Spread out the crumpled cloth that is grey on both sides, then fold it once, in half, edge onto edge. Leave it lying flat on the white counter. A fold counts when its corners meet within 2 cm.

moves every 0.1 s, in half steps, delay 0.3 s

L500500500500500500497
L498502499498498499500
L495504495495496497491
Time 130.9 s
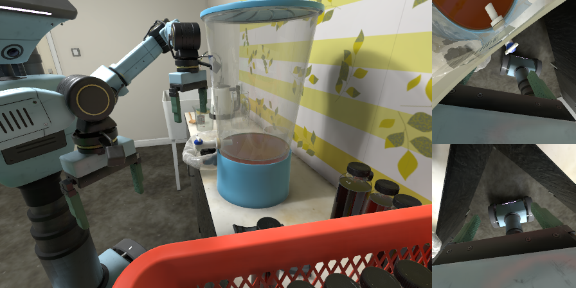C523 R445565339500600500445500416110e389519290 L478540412500600501445501417110e450481480

L488510489493494496500
L483516484488490495487
L478520479483486492500
L472524475478482490488
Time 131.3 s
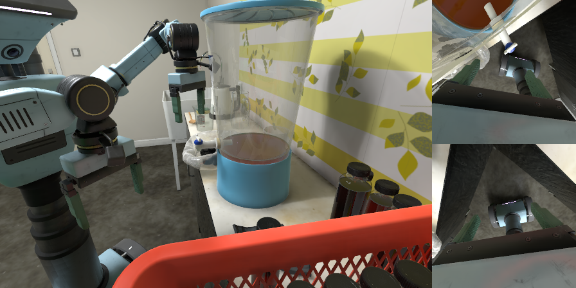C523 R445565339500600500445500416110e389519290 L477541411502600498447499415098e450482481

L467526472476480488500
L467526472476480488491
L470524475476484490500
L475520478481486491497
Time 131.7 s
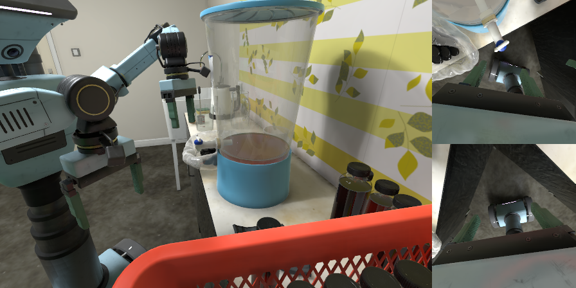C523 R445565339500600500445500416110e389519290 L471546406510598483458489410073e448485487

L481516485486488494500
L488510489491492496500
L494504493494496500500
hold
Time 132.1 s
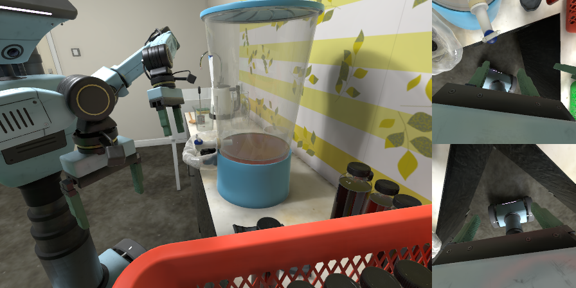C523 R445565339500600500445500416110e389519290 L465551401520594471467479408060e447486490

hold
L500500500
R500496500 L500496500
R500484500e500484500 L500484500e501486502
R500468500e500468500 L500468500e502470499
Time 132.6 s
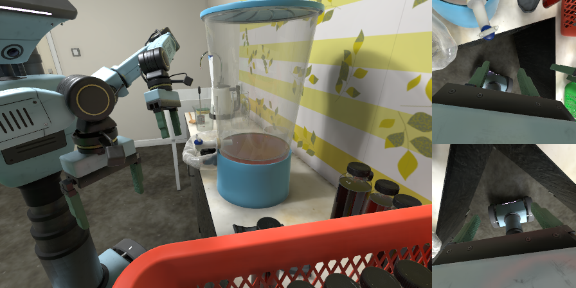C523 R445565339500600500445500416110e389519290 L465552400520593469468476408060e447487490

R500454500e500456500 L500456500e500458500
R500450500e500454500 L500450500e498456501
R500452500e500454500 L500452500e498456501
R500458500e500458500 L500458500e500458500
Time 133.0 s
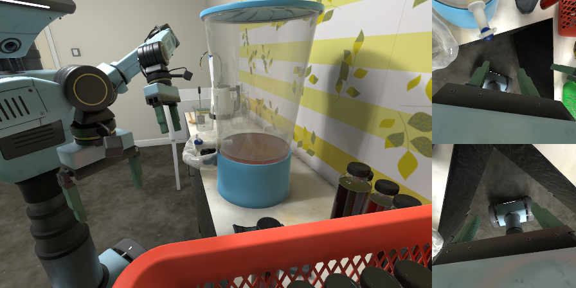C523 R445559338500600500445500416110e389513290 L465545400520593469468476408060e447482490

R500460500e500460500 L500460500e500458500
R500458500e500460500 L500458500e500460500
R500458500e500460500 L500458500e500460500
R500460500e500460500 L500460500e500460500
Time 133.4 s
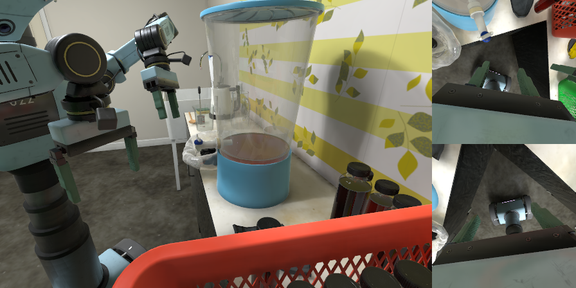C523 R445549338500600500445500416110e389503290 L465535400520593469468476408060e447472490

R500464500e500460500 L500464500e500460500
R500472500e500466500 L500472500e502462499
R500484500e499478498 L500484500e504474499
hold
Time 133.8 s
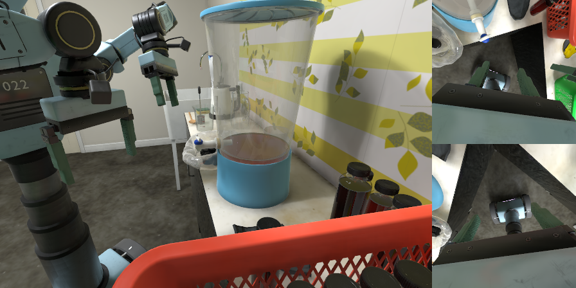C523 R445540339500600500445500416110e389495290 L465527400520593469468476408060e447464490

hold
hold
hold
hold
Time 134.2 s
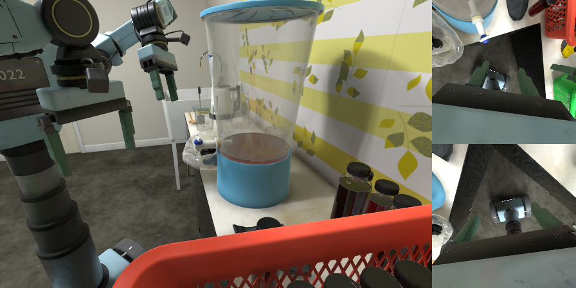C523 R445538339500600500445500416110e389492290 L465525400520593469468476408060e448460490

hold
L500500500498498501500
L500502500495494504500
L502504499490490507500e495506512
L501504498486484510500
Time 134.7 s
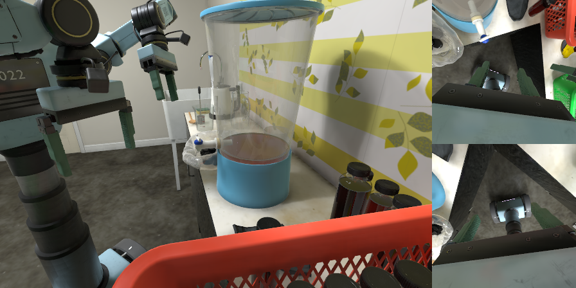C523 R445538338500600500445500416110e389492290 L465525400520593469469476408060e448461490

L501506496483480513500e492512517
L503506495480478516500e491518519
L505506495476476519500e491522521
L504506493473472522500e491526526
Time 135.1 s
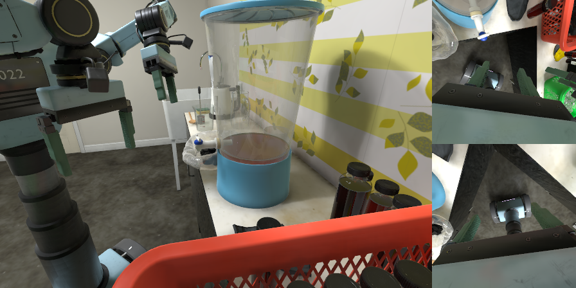C523 R445538339500600500445500416110e389492290 L465526399517591462481465408060e447463493

L503506489470468525500e491530526
L502506487467466530500e491536527
L504504484464464533500e491540527
L505502480460462536500e493544525
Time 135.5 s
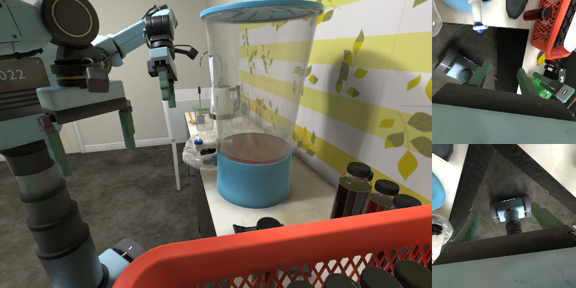C523 R445538339500600500445500416110e389492290 L465527398511584447507447416061e445468498

L504500478458462541500e494548523
L506500476457462546500
L507498473455462548500
L504496472455464552500e500562515
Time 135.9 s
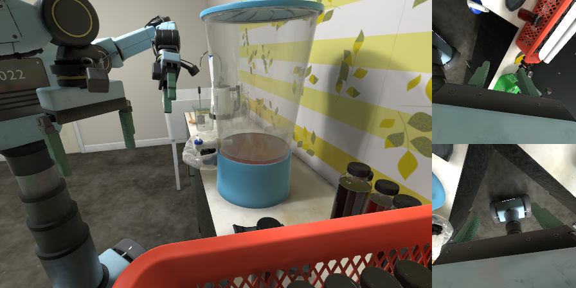C523 R445538339500600500445500416110e389492290 L466528393506569428545434441061e443478504

L504494470453466555500e504566507
L505494467452468559500e507562504
L505494467453470561500e512558499
L503496466455474563500
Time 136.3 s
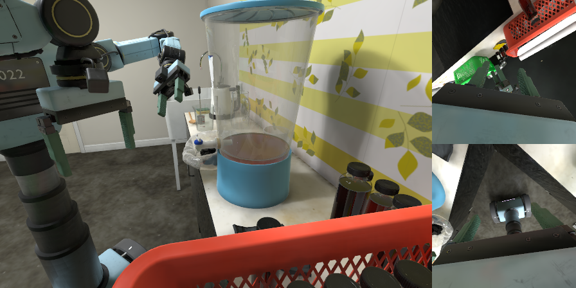C523 R445538339500600500445500416110e389492290 L467527387505544410582446479061e444490507

L499498467456476564500e518562489
L499500467456478564500e520554482
L496500466458482564500e524548474
L492506465460486565500e525550470
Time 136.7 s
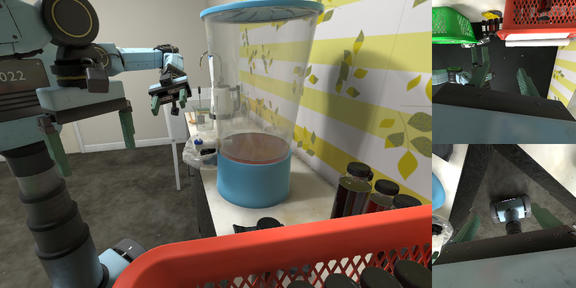C523 R446538338500600500445500416110e389492290 L467526379510516402599491508061e446504505

L492512465465488566500e528546465
L489514468466492564500e528540461
L487516468469494559500e530532460
L484520471473494558500e530526458
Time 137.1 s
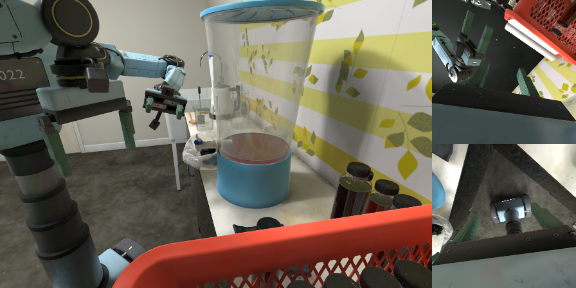C523 R445538339500600500445500416110e389492290 L465526371518495402589543515061e452514499

L482522474476494555500e529522456
L481524476479496552500e529516456
L479526479482498547500e527512457
L481526483485498542500e527504457
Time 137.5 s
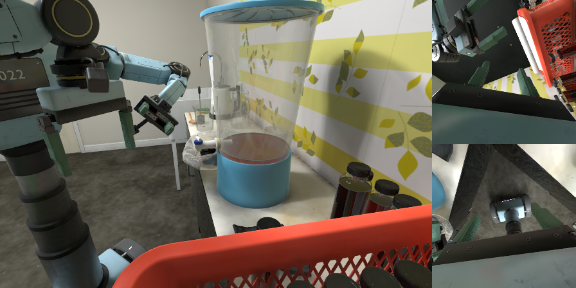C523 R445538338500600500445500416110e389492290 L462530365527486405561579506061e458520490

L482528487486498539500e525502457
L484526488489498534500e522502460
L485526492492498529500e521498463
L488524495493498527500e519494465
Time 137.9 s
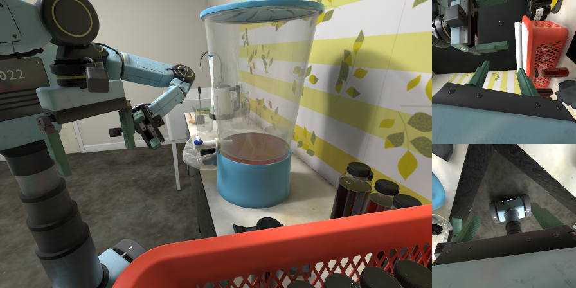C523 R445538339500600500445500416110e389492290 L458536361533486407532595496060e463522480

L489522499494498524500e516492468
L492518500495496520500e515492473
L494516502496498516500e512490478
L494514502498498513500e509494481
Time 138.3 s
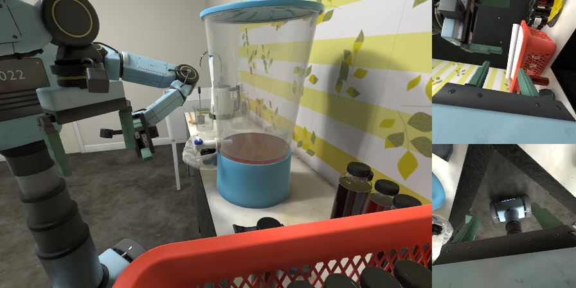C523 R445538338500600500445500416110e389492290 L455541360537488408511599492060e467521473

L496510501498498509500e508494483
L496508501498498507500e507496488
L501506502499498504500e504496493
hold
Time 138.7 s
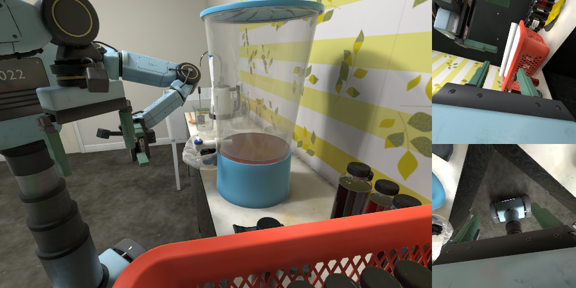C523 R445538339500600500445500416110e389492290 L454544360539491409501600490060e469519469

hold
hold
R497500497 L506504498501498504500
R493500491 L514510498504494507500
R487500485 L526516497507488510500
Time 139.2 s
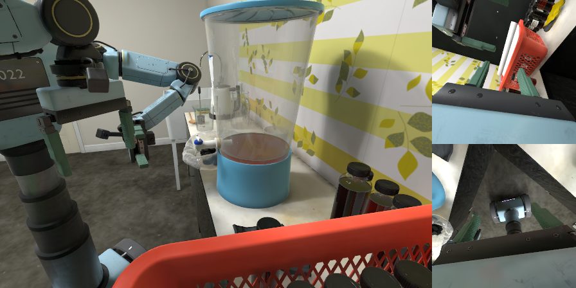C523 R445538339500600500445500416110e389492290 L454545361540491409499599490060e470519467

R484500480 L538522495509482516497
R478500475 L546530495510476520500
R475500472 L553534495512474521500e508500471
R475500470 L553534495513474523500e510494470
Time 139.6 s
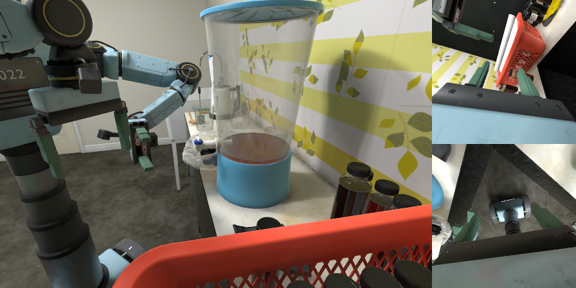C523 R443538336500600500445500416110e387492287 L459548360548499412491599494058e470519466

R475498470 L553532495513474523500
R477498471 L553534495513474523500
R477500471 L553534497513474523497
R478500475 L551532498513474523500
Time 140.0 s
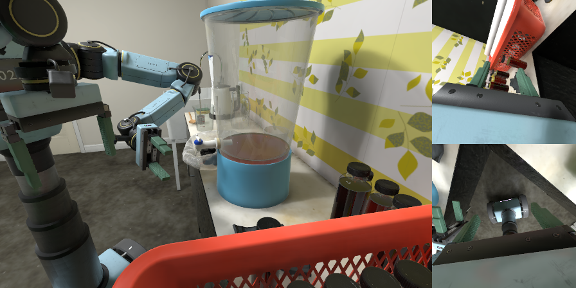C523 R438538329500600500445500416110e381492281 L470555358562516424475597500057e472519460

R482500480 L551530496513474523500
R490500488 L551526496513474523500e509486464
R496500493 L551524498513474523500
R499500496 L551522496513474523500
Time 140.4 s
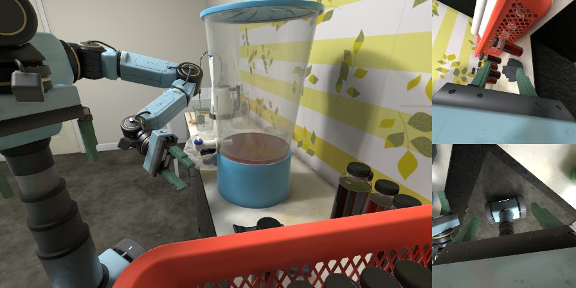C523 R433538324500600500445500416110e375493277 L482562357571535439459591503054e473518454

L551522496513474523500
L551518496513474523497
L549520497513474523500
L547520497513474523500
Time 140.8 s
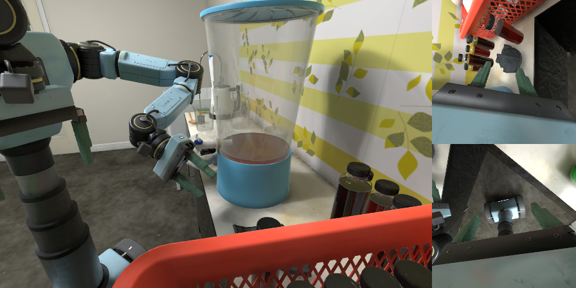C523 R432538323500600500445500416110e374493276 L493567355574553458443582503054e474516447

L549520497513474523500e502488456
L549518497513474523500
L547518497513474523500
L545518498513474523500
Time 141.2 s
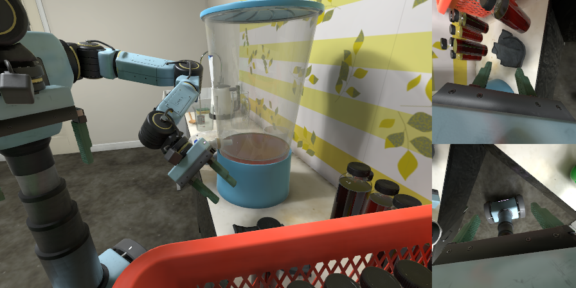C523 R432538323500600500445500416110e374493277 L504571354570568478430571498051e475514438

L545518496513474523497
L540516495512476521497
L534514496509480518500
L525510499506486513500
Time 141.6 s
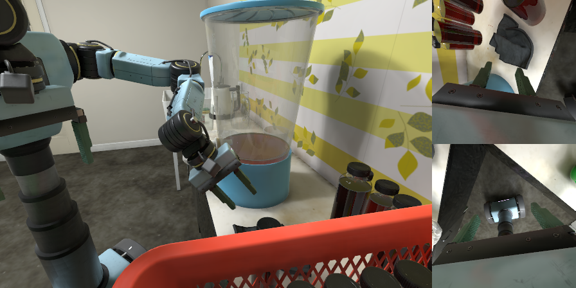C523 R432538323500600500445500416110e374493277 L515575353559581498419558490048e473514426

L516506499505490509500
hold
hold
hold
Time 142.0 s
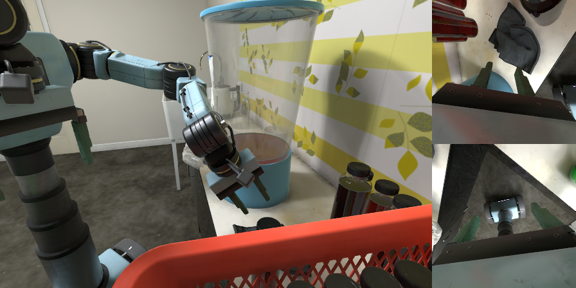C523 R432538323500600500445500416110e374493277 L521578352549587509415550483048e470515416

hold
hold
Le497524503
L500500500e491544505
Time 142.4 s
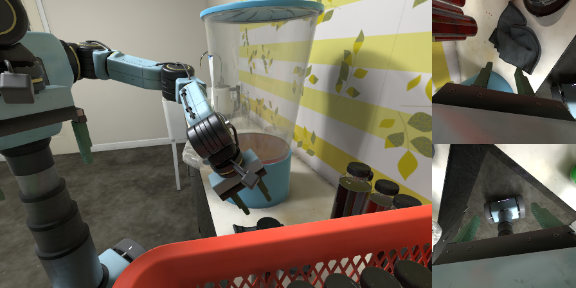C523 R432538323500600500445500416110e374493277 L521578352549587510415550483048e470515416

Le488548503
L499502498500500500500e485544500
Le484544494
Le480544495
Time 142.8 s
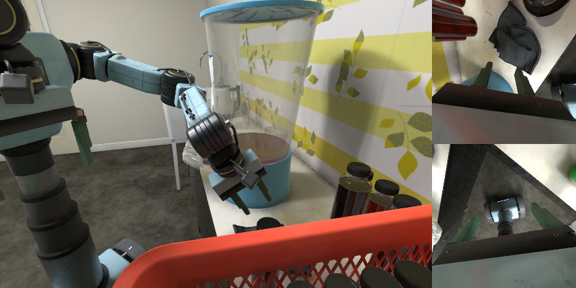C523 R432538323500600500445500416110e374493277 L521578352549587510415550483048e468522417

L498502501e479542493
Le479540491
L498500499500502500500e477540486
Le475538484
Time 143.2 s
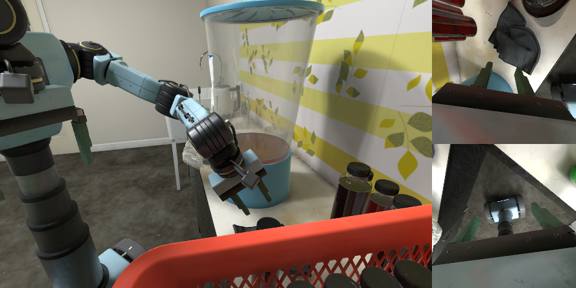C523 R432538323500600500445500416110e374493277 L521578352549587510415550483048e465531416

R500500500 L499502498e472534481
L499502498e471530477
Le470528475
L498500499500500500500e470526473
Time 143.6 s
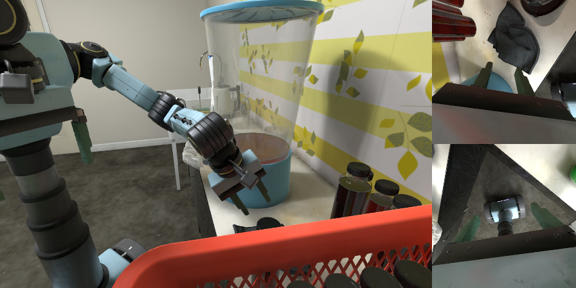C523 R432538323500600500445500416110e374493277 L521578352549587509415550483048e459539413

Le467524472
L499500498e471518473
L499500498e483510484
hold
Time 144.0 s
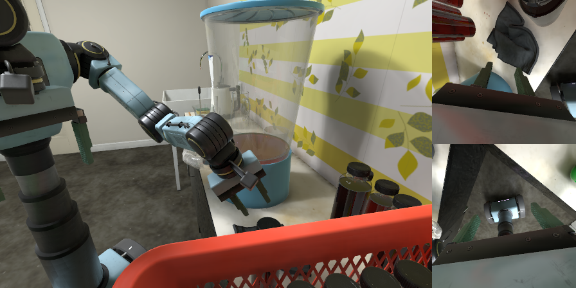C523 R432538323500600500445500416110e374493276 L521578352549587509415550483048e452545407

hold
L500500500
hold
L500500500500498500500
L501500502498494501500
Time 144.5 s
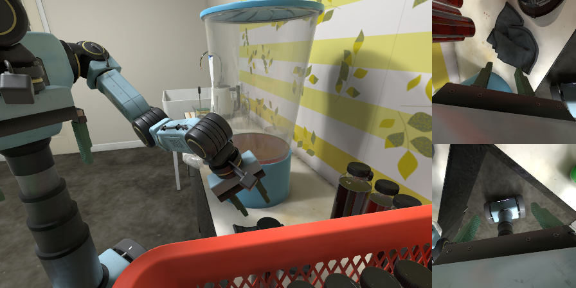C523 R432538323500600500445500416110e374493276 L521578352549587510415550483048e450546405

L501502502494488502500
L499504504492480500500
L500506506489472499500
L500508506487468499500
L500508506485466500497
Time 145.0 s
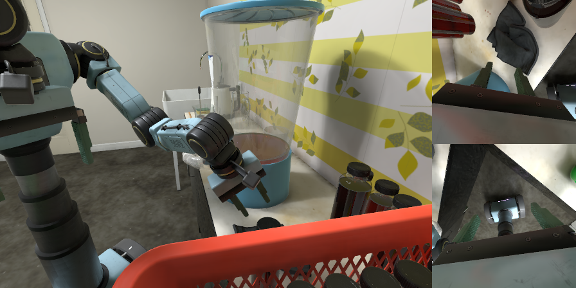C523 R432538323500600500445500416110e374493276 L521578352548587511417549474049e450546405

L500506506485466500500
L500506508485466500500
L500506508485466500500
L500508506485466500500
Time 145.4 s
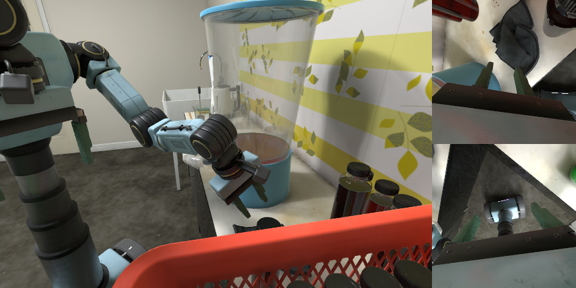C523 R432538323500600500445500416110e374493276 L521580354544589513426544449046e449546403

L500508506485466500500
L500506506485466500497
L500508506486466502500
L500508506486466502500
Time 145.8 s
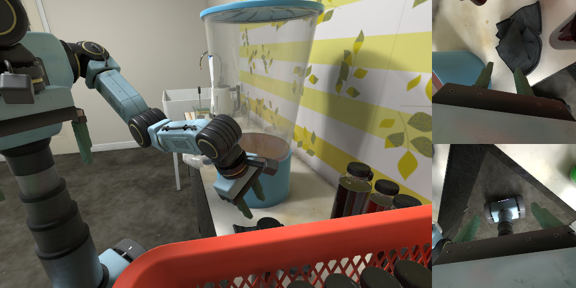C523 R432538323500600500445500416110e374493276 L521582355540591513442536427046e448545402

L500506506485466500500
L500508506485466500500
L502512506485466500500
L504518507485466500500
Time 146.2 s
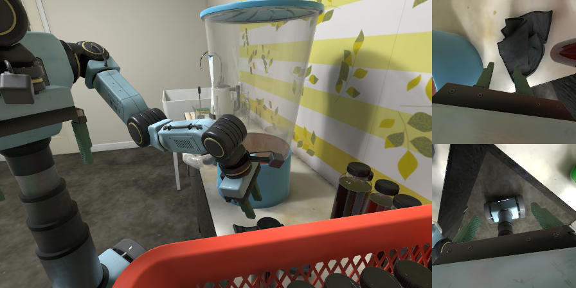C523 R432538323500600500445500416110e374493276 L521583357535593512462526411043e448545401

L506522507485466500500
L506524507485464500497
L508526506485466500500
L508526506485468500500
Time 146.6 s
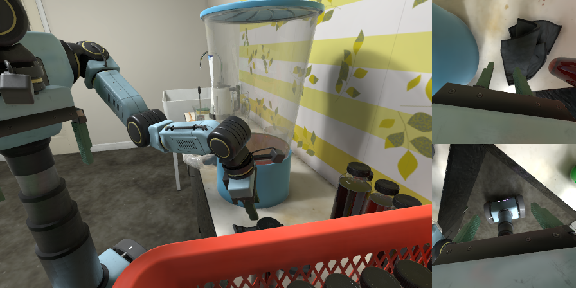C523 R432538323500600500445500416110e374493276 L522587358531595510486515402043e448545401

L506524507488470501500
L506520507490474501500
L505514505492482500500
L502506501496490499500
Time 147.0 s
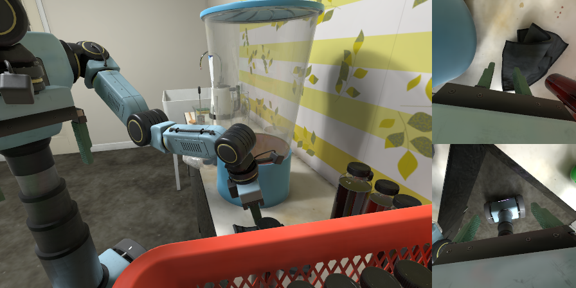C523 R432538323500600500445500416110e374493276 L524592360528596507511504401040e448544401

L500502500
hold
hold
L500508500
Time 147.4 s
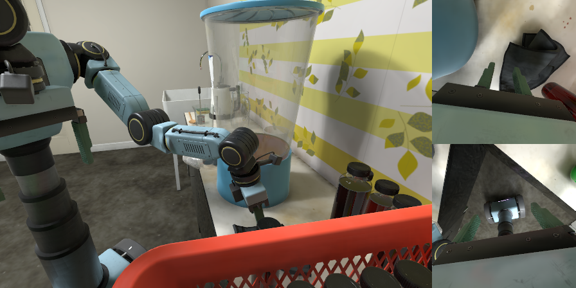C523 R432538323500600500445500416110e374493276 L524594360527596506520500402040e449544401

L498518501
L498528499
L498536499
L498530499
L498522499
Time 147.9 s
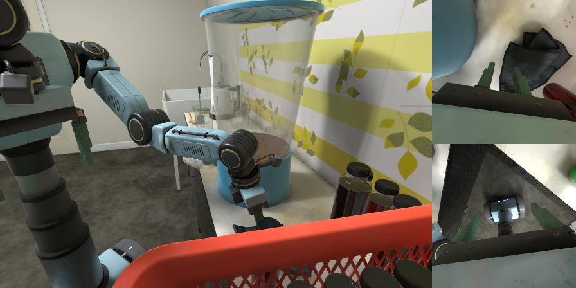C523 R432538323500600500445500416110e374493276 L524597360527596506520500402040e448544401

hold
hold
L498508501501500502461
hold
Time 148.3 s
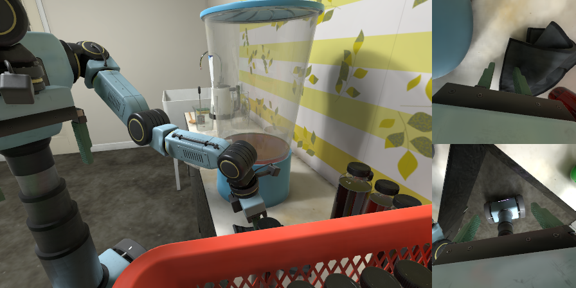C523 R432538323500600500445500416110e374493276 L524602360527596506520500402039e449544401

R500500500
hold
hold
hold
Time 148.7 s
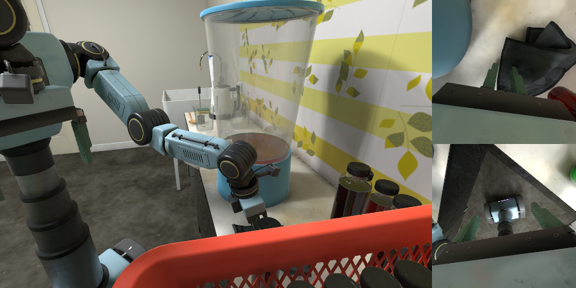C523 R432538323500600500445500416110e374493276 L524602359527596505520500402013e449544401

L499506502500500500500
L499498502
L498486501498498499500
L498464499495494495500
